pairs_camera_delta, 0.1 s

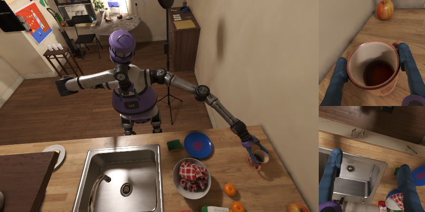R -186 -42 912, 6 63 78, 100 -8 -1, 100. L 616 306 873, 56 81 -17, -80 49 -33, 89. Camera 1004, -6 -63 -78

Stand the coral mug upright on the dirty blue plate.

R: position x=-1 y=-1 z=+0 | L: position x=-8 y=-21 z=-21 rotation rx=-0.4 ry=+0.0 rz=+0.0 grip=-10
